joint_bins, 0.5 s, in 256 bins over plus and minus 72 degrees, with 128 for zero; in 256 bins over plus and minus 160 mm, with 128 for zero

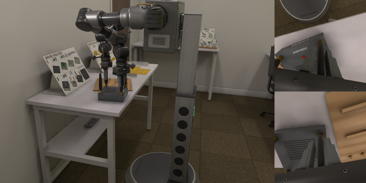R joints 81 2 -106 93 -74 -10 165, 447 -23 119, 0 0 -100, 26 -96 0, 23. L joints 89 -1 -128 130 -60 -24 -171, 290 92 119, 0 0 -100, 45 89 0, 22. Torso joints 855. Base. Camera -197 1456 596, 25 -91 -34, -96 -28 2

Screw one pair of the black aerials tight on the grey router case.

130 127 125 129 131 130 118 78 128 128 128 128 128 128 140 78 127 128 128 128
